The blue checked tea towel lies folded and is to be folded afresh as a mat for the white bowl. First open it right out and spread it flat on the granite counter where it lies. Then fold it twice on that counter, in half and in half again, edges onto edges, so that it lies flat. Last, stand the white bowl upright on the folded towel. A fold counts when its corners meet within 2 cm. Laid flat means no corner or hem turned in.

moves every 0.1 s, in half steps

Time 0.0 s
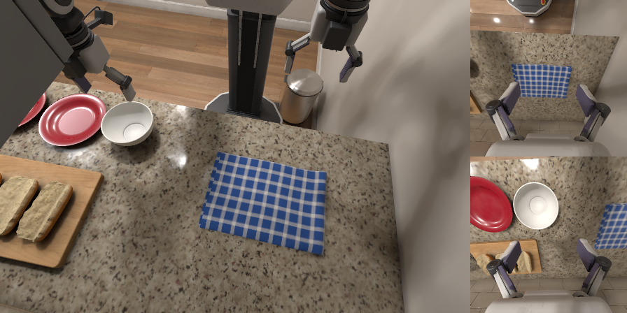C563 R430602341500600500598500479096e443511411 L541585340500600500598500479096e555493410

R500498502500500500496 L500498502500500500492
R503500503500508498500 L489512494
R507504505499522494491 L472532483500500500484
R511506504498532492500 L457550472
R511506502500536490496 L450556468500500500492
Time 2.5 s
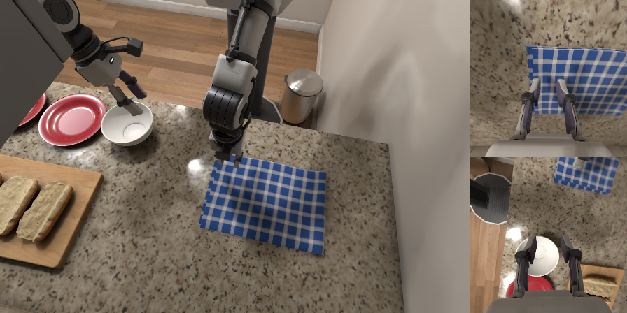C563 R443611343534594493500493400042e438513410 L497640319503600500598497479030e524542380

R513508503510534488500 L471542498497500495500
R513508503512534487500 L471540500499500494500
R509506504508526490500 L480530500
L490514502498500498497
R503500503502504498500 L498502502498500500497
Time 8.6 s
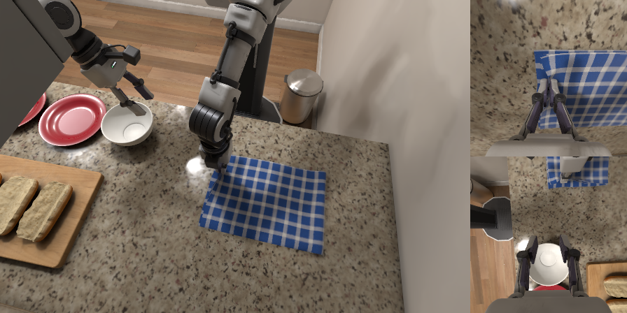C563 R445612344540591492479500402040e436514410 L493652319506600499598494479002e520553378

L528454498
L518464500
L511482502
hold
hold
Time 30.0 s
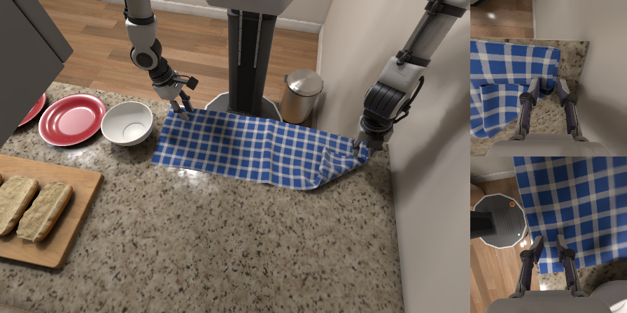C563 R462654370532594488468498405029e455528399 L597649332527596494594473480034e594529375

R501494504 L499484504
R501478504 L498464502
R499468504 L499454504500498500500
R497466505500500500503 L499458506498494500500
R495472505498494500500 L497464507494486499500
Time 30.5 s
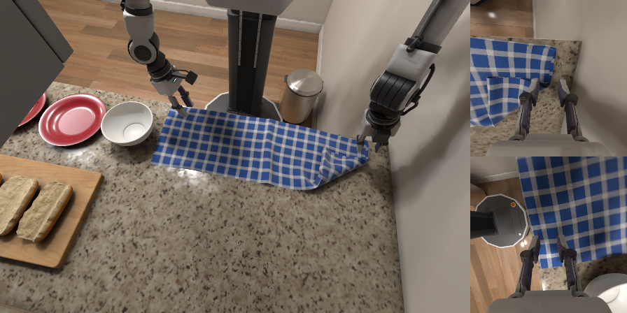C563 R462649370532594488468498405033e456524401 L597641332527596494595473483034e596525378

R493478504498488502500 L497468505489478498500
R491480504501482504500 L497474505485470497500
R487482507501478506500 L497476507483464497500
R486484509501474506500 L500480508482462500500
R484486510499472506500 L500484508482464500500
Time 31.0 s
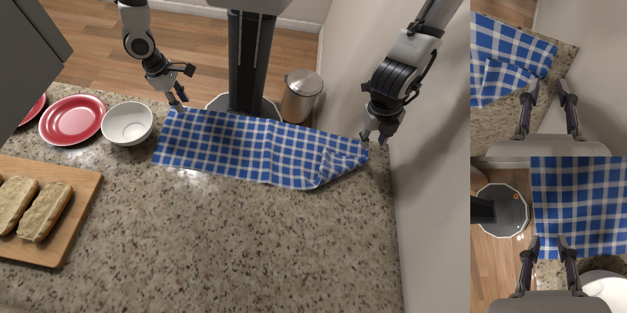C563 R459645371530595493484498401033e455520404 L597636333530595489595471511034e596520382

R484488510499470506500 L500490510482466500500
R484490510501468506500 L500494508484468499500
R484492510501466506500 L500496508484468501500
R484494510499466504500 L500496508482468502500
R486498509499468504500 L502498510482468502500
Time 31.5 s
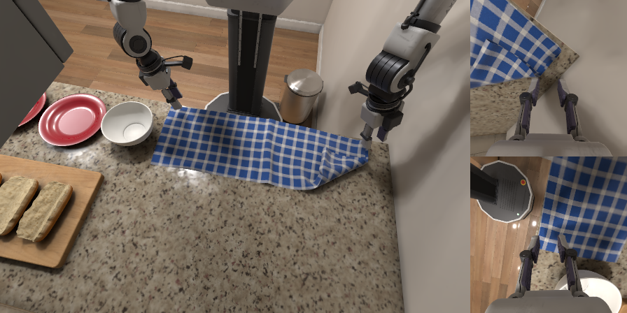C563 R456643373527596500511497401033e453519405 L597635334533593484588476540034e596518383

R486500511499472504500 L503498512482470502500
R488502511499474504500 L502498510482470504500
R488502511499474504500 L503500512482470504500
R490504510499474504500 L504502511482470504500
R490506510499474504500 L507502513482470504500
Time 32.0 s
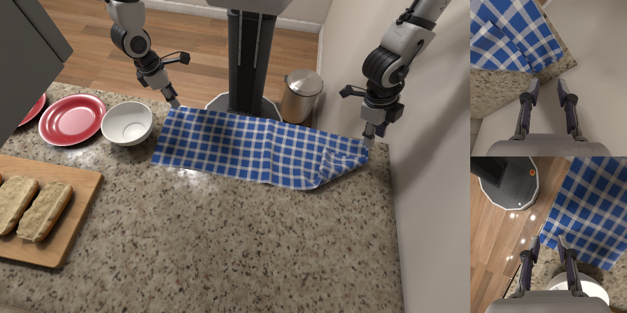C563 R453643374523597505532497405033e451519404 L598636336535591479576485564034e597518384

R490508512499474504500 L507504513482470504500
R488510513499474504500 L507504513482470504500
R489512515497474505500 L505508513482470504500
R490514512497474505500 L505508513483470506500
R494512509499480504500 L504506511487478505500
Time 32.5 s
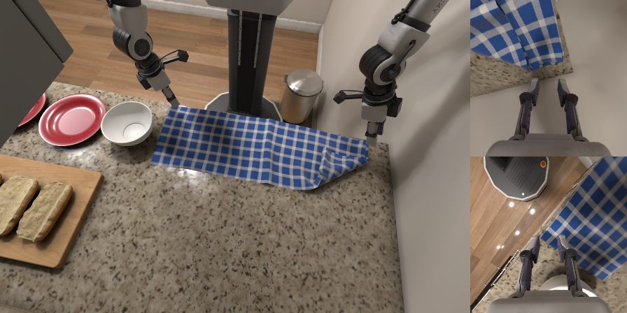C563 R451646377518598507552497415033e452520403 L600637339537590475558498581034e600519384

hold
R499500504
hold
hold
hold
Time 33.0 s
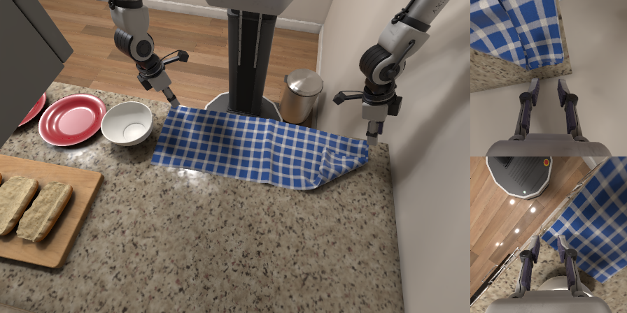C563 R451647377517598508554498416033e452521403 L600638339537589475556500583034e601519384

L515534513498506500497
L531568522498510500500
L529584522498510500500
L515570513
L501550506
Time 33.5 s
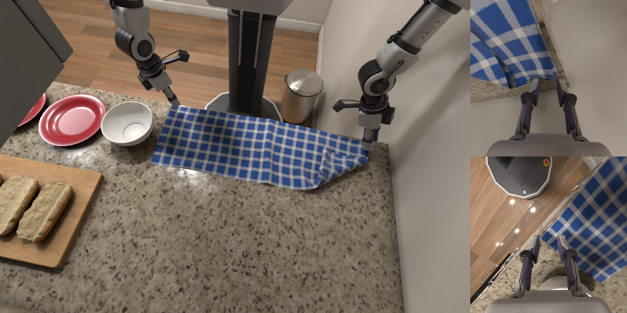C563 R451647377517598508554498416033e452521403 L605652342535589472560501580031e607530380

L495530503
L495512503
L499506506500500500490
L503506503502500500490
L503506503502500500490
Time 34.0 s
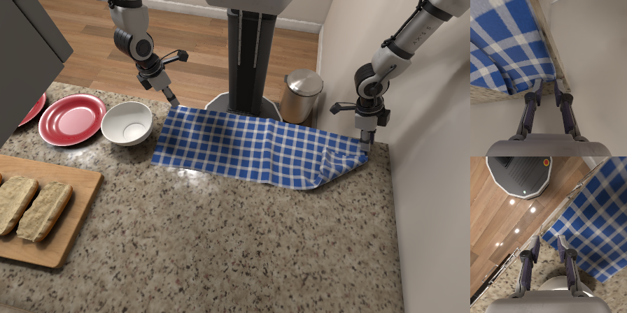C563 R450647377517598508554498416033e452521403 L604654342536589471560501580022e605532377

L500508502502500500490
L500508502502500500490
L503508503502500500494
L503508503502500500494
hold
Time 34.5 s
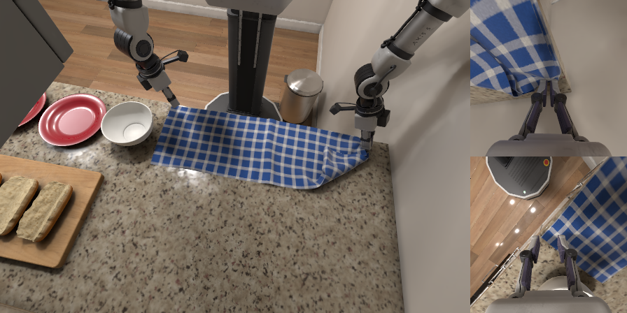C563 R450647377517598508554498416033e452521403 L604654342536589471560501580005e605532377

hold
hold
L503506503502500500490
hold
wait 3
L495488497
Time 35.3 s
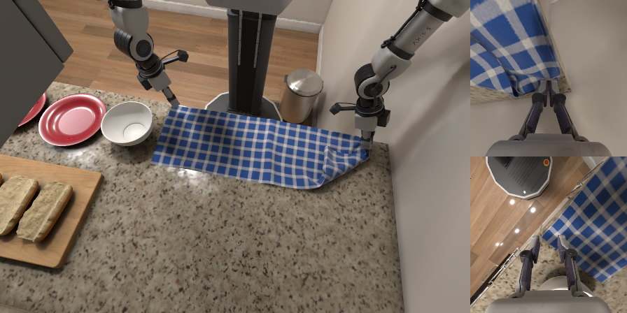C563 R450647377517598508554498416033e452521403 L604654342536589472561501580003e605532377

L490468492
L485450487
L483446487
L486460493
hold
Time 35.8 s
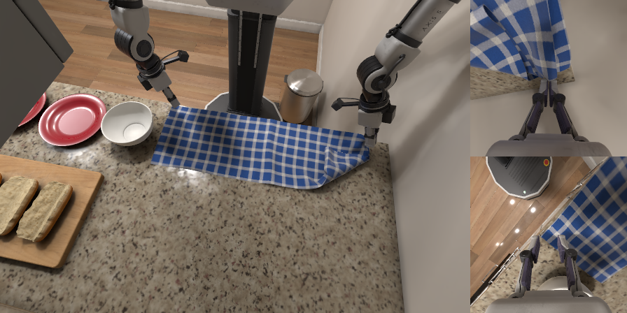C563 R451647377517598508554498416033e452521403 L601645339536589472561501580002e602525381

L498496500
hold
hold
hold
hold
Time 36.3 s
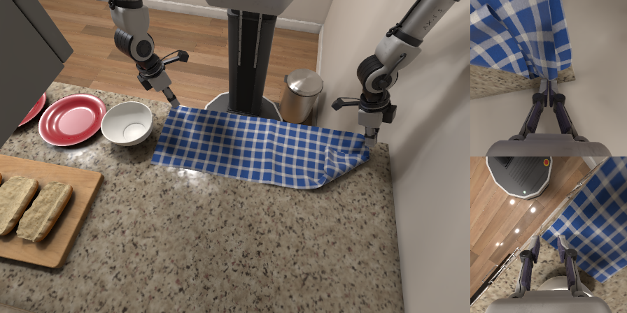C563 R451647377517598508554498416033e452521403 L601645339536589472560501580002e602525381

R500518508498500498500
R500534510
R500542510
R499532506
R501524506
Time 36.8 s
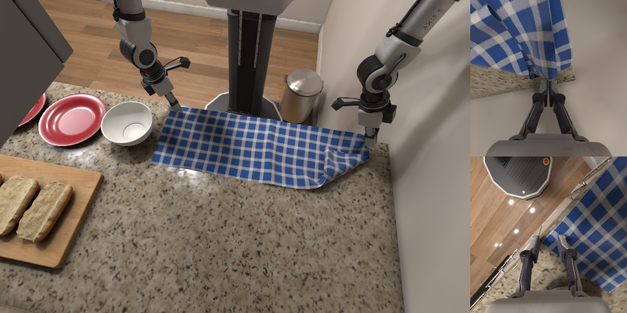C563 R451654378517598508554497416033e451526400 L601645338536589472560501580002e602525381

R501514504
R499508504
R499506504500500498467
hold
hold
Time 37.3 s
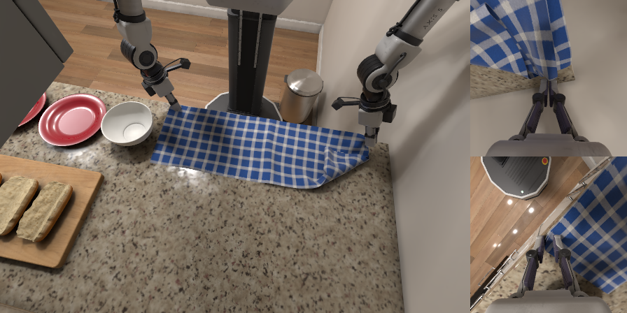C563 R451655378518598506554496416005e450527399 L601645339536589472560501580002e602525381

hold
hold
hold
hold
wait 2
R503484495
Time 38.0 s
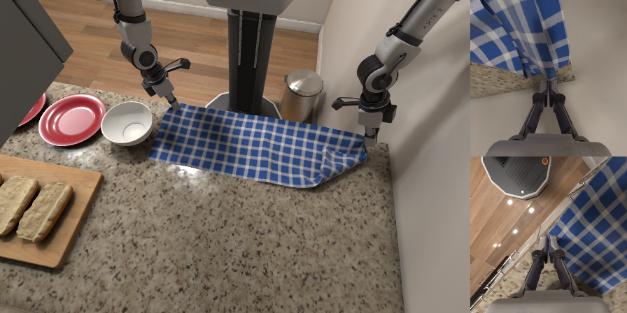C563 R451655378518598507554496416002e450527399 L601645339536589472560501580002e602525381

R507464484
R509448476
R510446479
R508462488
hold
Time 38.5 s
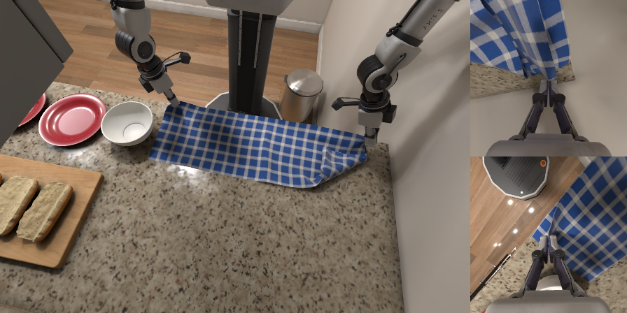C563 R453645374518598507554496416002e454521403 L601645339536589472560501580002e602525381

R498498500500500500500
hold
hold
hold
hold
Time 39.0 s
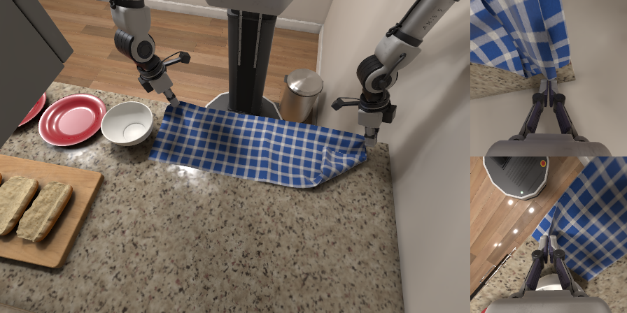C563 R453645373518598507554496416002e454521403 L601645339536589472560500580002e602525381

R500492500 L498492498498500502500
R494466481498506502500 L495464478497496507500
R489434459497514505500 L491434457496492511500
R486414444495522505500 L490416443495488513500
R487412439491524506500 L487416439493488516500
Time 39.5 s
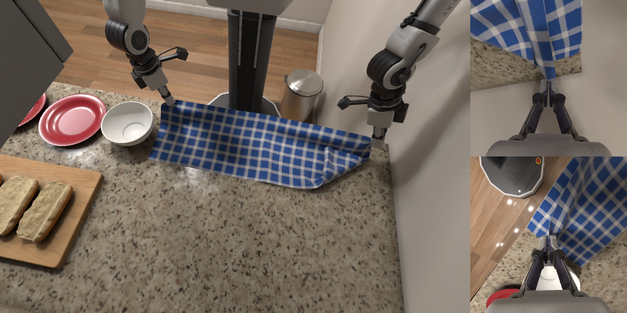C563 R452635367516599504547496412002e455516407 L600635332532591472557506582002e603519385

R484414434489526506500 L486422435489486517500
R483414428487528505500 L485424430487486517500
R481414422482530504500 L485428428486486519500
R481416418477530505500 L484430424484486520500
R480432416474532503500 L482444426484486520500
